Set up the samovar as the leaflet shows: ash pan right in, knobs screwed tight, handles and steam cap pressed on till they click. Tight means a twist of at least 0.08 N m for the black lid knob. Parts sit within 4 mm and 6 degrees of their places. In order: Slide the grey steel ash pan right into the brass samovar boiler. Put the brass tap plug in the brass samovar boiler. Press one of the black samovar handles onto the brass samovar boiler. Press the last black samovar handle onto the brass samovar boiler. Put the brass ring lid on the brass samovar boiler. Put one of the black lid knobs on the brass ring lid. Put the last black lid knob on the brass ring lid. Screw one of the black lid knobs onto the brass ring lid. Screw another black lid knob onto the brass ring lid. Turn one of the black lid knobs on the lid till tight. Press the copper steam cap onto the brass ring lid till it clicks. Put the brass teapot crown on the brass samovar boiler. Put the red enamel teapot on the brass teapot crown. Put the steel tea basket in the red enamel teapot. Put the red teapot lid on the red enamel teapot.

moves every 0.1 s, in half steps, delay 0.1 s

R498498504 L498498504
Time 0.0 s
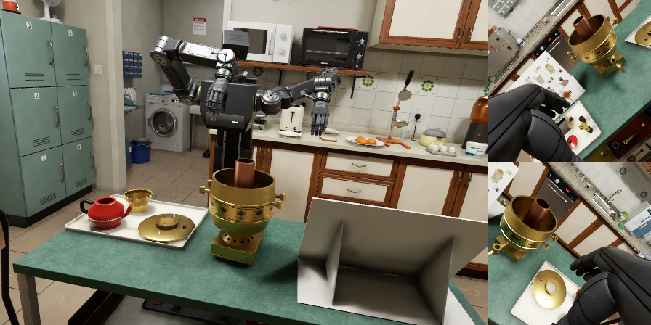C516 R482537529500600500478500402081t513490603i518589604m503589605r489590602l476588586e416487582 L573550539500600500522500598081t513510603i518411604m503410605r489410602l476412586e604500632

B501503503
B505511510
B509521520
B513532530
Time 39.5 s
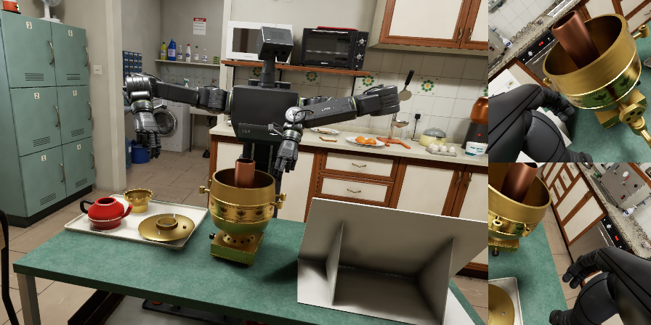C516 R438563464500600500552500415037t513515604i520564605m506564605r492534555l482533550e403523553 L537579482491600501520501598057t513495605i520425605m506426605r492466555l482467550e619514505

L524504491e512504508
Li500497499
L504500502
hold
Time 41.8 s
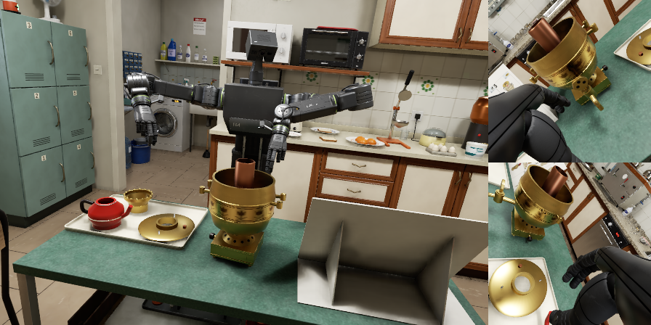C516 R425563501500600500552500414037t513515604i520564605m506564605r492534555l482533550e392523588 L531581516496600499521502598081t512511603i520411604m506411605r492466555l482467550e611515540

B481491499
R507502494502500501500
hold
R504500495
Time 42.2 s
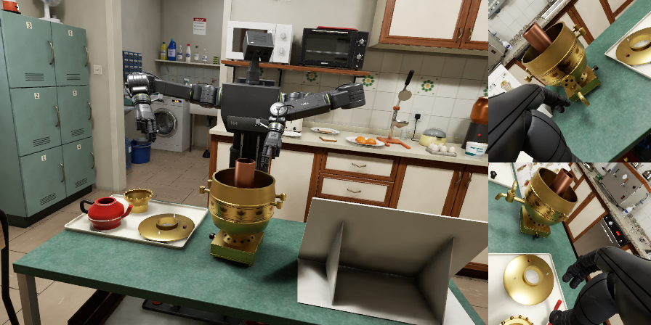C516 R423563508500600500551500414037t513515604i520564605m506564605r492534555l482533550e389523598 L528581523496600499521502598081t513511603i520411604m506411605r492466555l482467550e608515550

hold
hold
hold
hold
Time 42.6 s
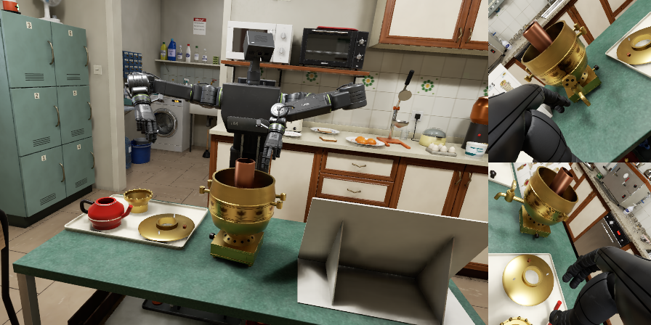C516 R423563507500600500551500414037t513515604i520564605m506564605r492534555l482533550e389523598 L529581522496600499521501598081t513511603i520411604m506411605r492466555l482467550e608515550

hold
L510494498
L520490496499500497500
L543494487497500492500
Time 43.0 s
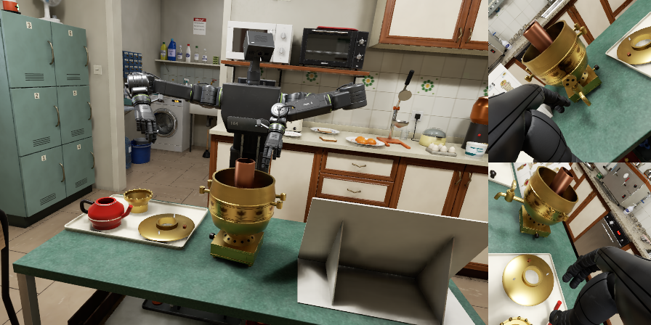C516 R423564507500600500551500414037t513515604i520564605m506564605r492534555l482533550e389523598 L529581522496600499521501598081t513511603i520411604m506411605r492466555l482467550e609515550

L570506476498498486500
L593520463496498479500
L608530454496498474500e546516538
L613534452493498471500e539516535
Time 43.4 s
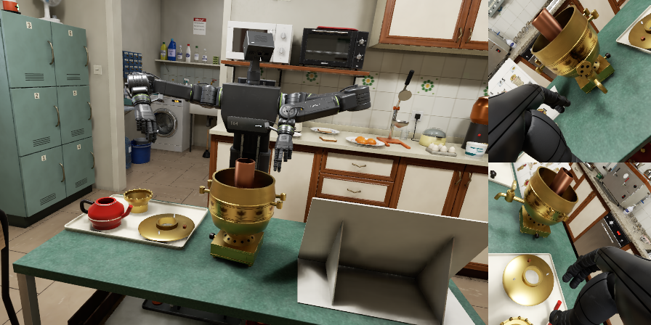C516 R423563508500600500551500414037t513515604i520564605m506564605r492534555l482533550e389523598 L542582517505600498520501598081t513511603i520411604m506411605r492466555l482467550e615517555

R501498503 L613532454492498468500e532514532
L608534459493498466500e524516524
L608536461494498464500e521528521
L608536459494498464500e522534519
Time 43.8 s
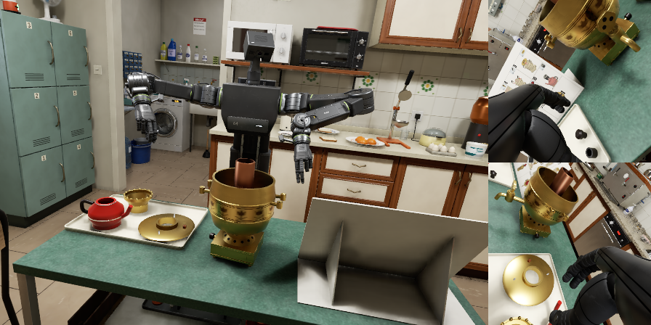C516 R423563508500600500551500414037t513515604i520564605m506564605r492534555l482533550e389523598 L559588509521598495520501598081t513511603i520411604m506411605r492466555l482467550e622520561

L611538458493498462500e520540518
L611536458493496462500e518538514
L611536458493496462500e514538513
L608532454492498464500e509532509
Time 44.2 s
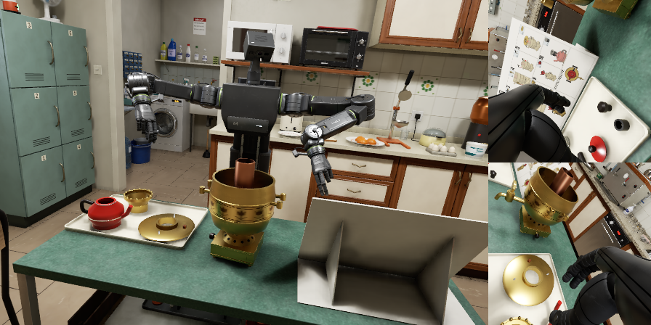C516 R423563508500600500551500414037t513515604i520564605m506564605r492534555l482533550e389523598 L582595500545589492518500598081t513511603i520411604m506411605r492466555l482467550e626526565

L611534453494498464500e505528504
L611534453493498466500e504530502
L614538455493498466500e504530502
Re502500496 L615544457494498469500e500536500
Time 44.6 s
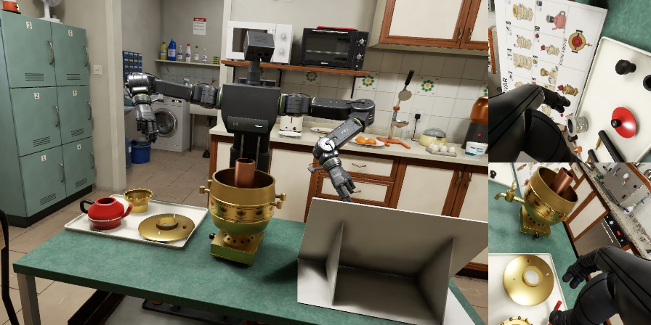C516 R423563508500600500551500414037t513515604i520564605m506564605r492534555l482533550e389523598 L602601492562578490517500599081t513511603i520411604m506411605r492466555l482467550e628531566

L613550458493498471500
L594560466495500476500
L571566473496500480500
L540560483
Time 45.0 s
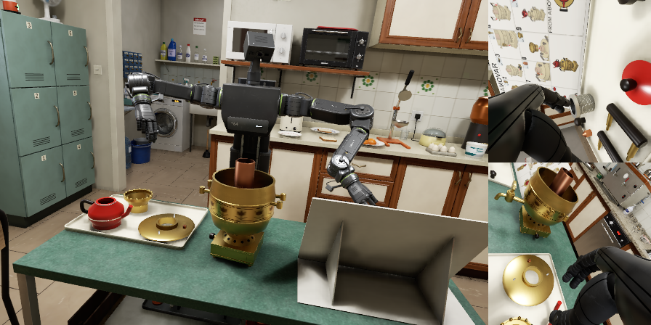C516 R423563508500600500551500414037t513515604i520564605m506564605r492534555l482533550e389523598 L619608485573567489516499599081t513511603i520410604m506411605r492466555l482467550e627537566

L516546494
L502526501
hold
hold
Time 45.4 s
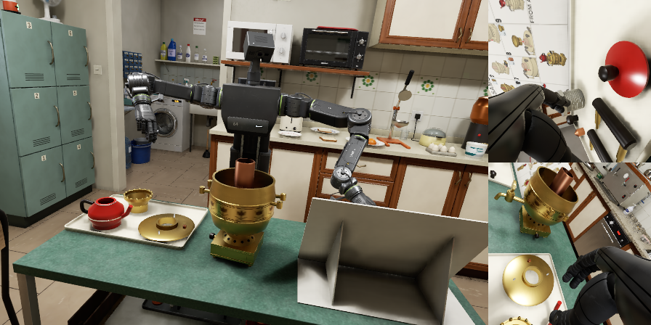C516 R423563507500600500551500414037t513515604i520564605m506564605r492534555l482533550e389523598 L625618483577563488516500599081t513511603i520410604m506411605r492466555l482467550e624541563

hold
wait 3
Li499500500m499505500
Li496500500m498525496
Li494500500m499545479
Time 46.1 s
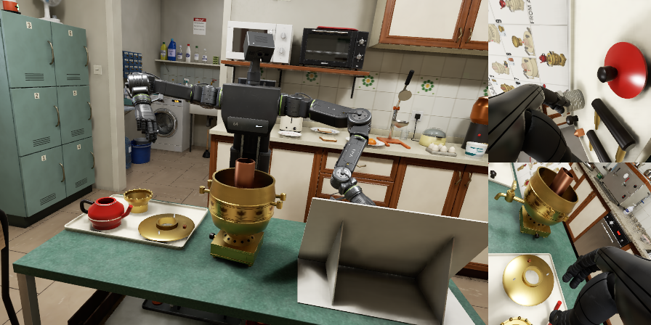C516 R423563508500600500551500414037t513515604i520564605m506564605r492534555l482533550e389523598 L625618483576563488516500599081t513511603i520410604m505414605r492466555l482467550e624541563

Li494501500m500544465
Li496500500m501526463
Lm501508477
Lm501502491
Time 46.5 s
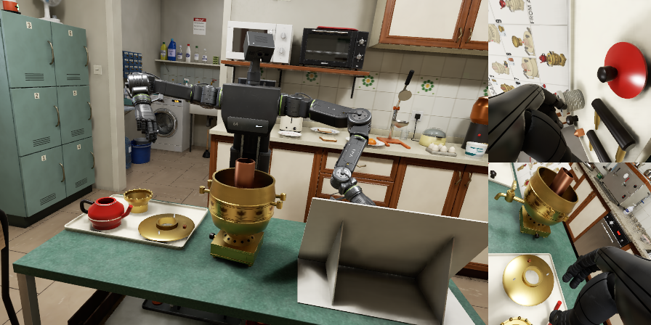C516 R423563508500600500551500414037t513515604i520564605m506564605r492534555l482533550e389523598 L625618483576563488516500599061t513511603i513411604m505463568r492466555l482467550e624541563

Lm500501497
hold
L500498500t500493501i500503501
L503502499500500509500t500487501i500509501
L508506497503500519500t500485501i500512501
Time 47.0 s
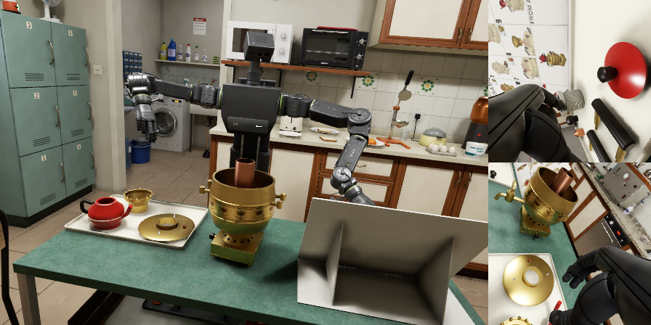C516 R423563508500600500551500414037t513515604i520564605m506564605r492534555l482533550e389523598 L625618483576563488516500599058t513509604i513413604m505464563r492466555l482467550e624541562

L512510497505502528500t500487500i500510500
L515512496506502531500t500487500
L513514495505502533500t500486500i500506499
L514514493504500535500t500486500i500510500
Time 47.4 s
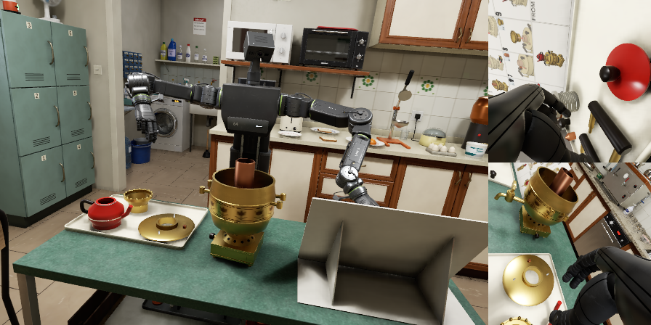C516 R423563507500600500551500414037t513515604i520564605m506564605r492534555l482533550e389523598 L626620482569572489516499599036t513494604i513426606m505464563r492466555l482467550e626541565

L514516493504500535500t500490500i500511500
L514518493503500532500t500491500i500512500
L511526496503502523500t500491500i500513500
L506532496502502514500t500497500i501513500
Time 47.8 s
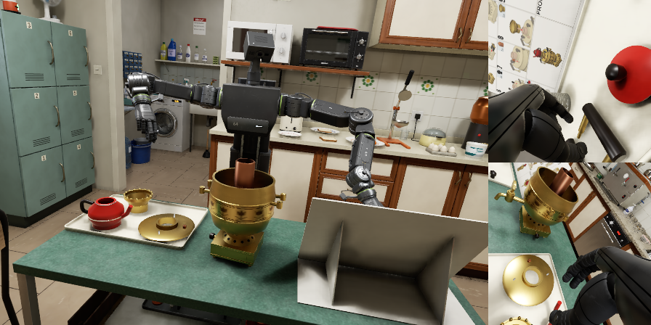C516 R423563508500600500551500414037t513515604i520564605m506564605r492534555l482533550e389523598 L628623481550586492517500599014t513478605i513438606m505464563r492466555l482467550e627541566

L502534495t500497500i500507500
L498528490t500498499i500504499
L494518484t501490497i501509497m500500499r500500499
L493504482t500499500i500502500m500499500r500500501
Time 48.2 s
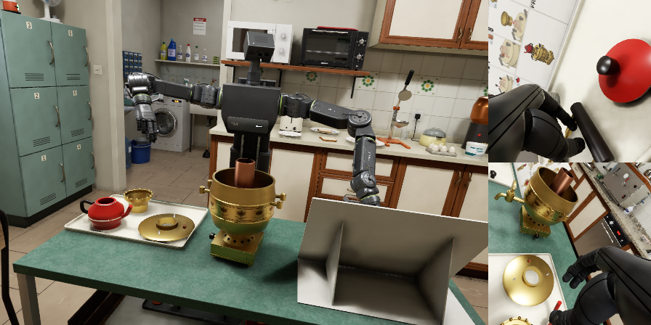C516 R423563507500600500551500414037t513515604i520564605m506564605r492534555l482533550e389523598 L629629479545589493517500598003t513473604i513450605m505464563r492466555l482467550e625544563

L494488489t500494498i501506498m500500499r500500499
L497472501498500499500t500493497i501506497m500500498r500500498l501500499
L495466511498500490500t500503501i500496501r500500499
L490466517496500479500t500527504i498472504m500500501l501500500
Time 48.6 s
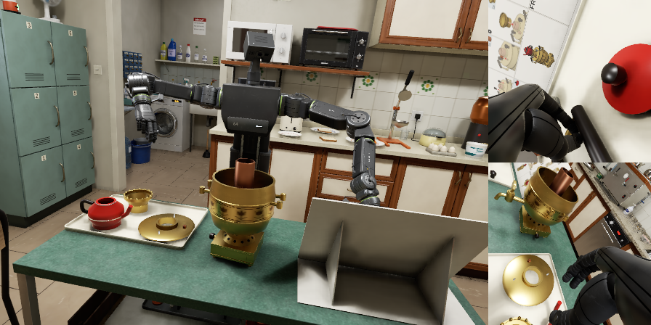C516 R423563507500600500551500414037t513515604i520564605m506564605r492534555l482533550e389523598 L628628477545589492517500598000t513467603i514457603m505463561r492466554l482467549e624544562

L485476515494500469500t500541501i497459502r500500502l500500501
L484484512494500464500t500536499i499464499
L483490510493500462500t500521497i501479497e486504483
L484488511493500462500i501492498
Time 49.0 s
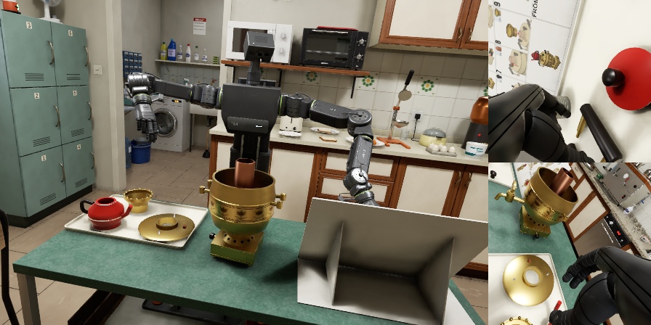C516 R423563508500600500551500414037t513515604i520564605m506564605r492534555l482533550e389523598 L627624479556582490517500598039t513496606i512425607m505464562r492466555l482467550e625543564

L487488510494500464500
L489492510495500472500
L492494507497498481500
hold
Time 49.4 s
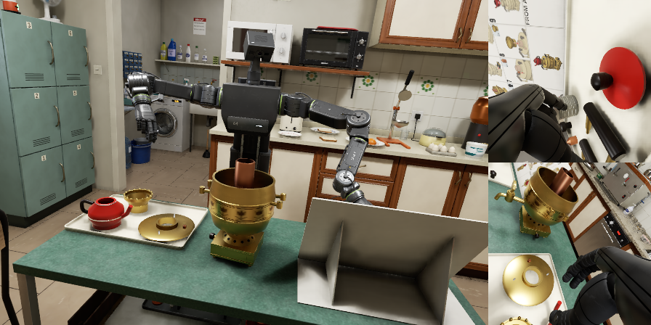C516 R423563507500600500551500414037t513515604i520564605m506564605r492534555l482533550e389523598 L625622480573568487518500598059t513509604i513412604m505463562r492466556l482467550e623543561

L499498502499500497500
hold
hold
hold
